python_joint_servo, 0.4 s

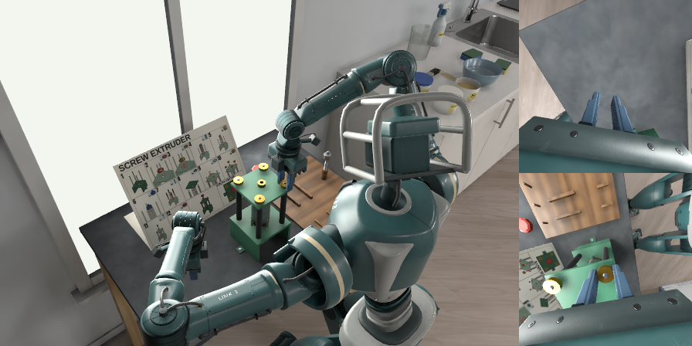R joints 147 4 -120 105 146 -64 162, 331 22 251, 0 0 -100, -100 3 0, 27. L joints 115 79 -123 124 -91 80 101, 352 340 85, 1 0 -100, 84 -54 1, 22. Torso joints 356. Base. Camera -268 654 1090, 55 -49 -68, -65 -76 2
right.servo_j([2.560, 0.076, -2.101, 1.838, 2.542, -1.125, 2.834])
right.gripper.move(0.027)
left.servo_j([2.007, 1.386, -2.145, 2.170, -1.597, 1.396, 1.761])
left.gripper.move(0.022)
torso.move(0.356)
base.move(0.000, 0.000, 0.000)

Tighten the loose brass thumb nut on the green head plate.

right.servo_j([2.566, 0.079, -2.107, 1.839, 2.548, -1.120, 2.864])
right.gripper.move(0.000)
